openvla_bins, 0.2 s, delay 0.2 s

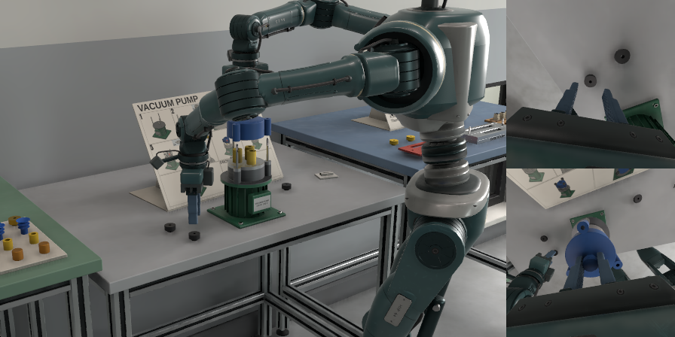R -19 -138 1679, 0 95 31, 80 -19 57, 25. L -137 108 1586, -1 95 30, 4 -30 95, 46. Base. Camera 655, 0 -95 -31

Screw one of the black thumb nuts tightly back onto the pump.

128 131 129 128 128 128 2 128 128 128 128 128 128 106 128 128 128
